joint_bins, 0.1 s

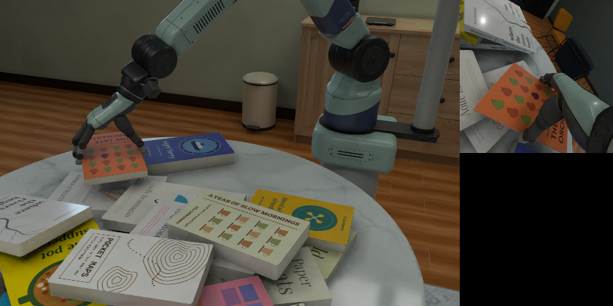R joints -41 41 5 88 -24 15 25, 488 464 73, 0 0 -100, 77 63 0, 96, tips 16 -24 118, 21 112 120, 4 111 124, -12 111 120, -28 103 103. Camera -39 1197 505, 29 -85 -44, -94 -33 1

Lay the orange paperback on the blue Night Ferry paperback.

144 128 146 132 128 127 110 255 128 128 128 128 128 128 128 128 128 128 128 128 128 128 128
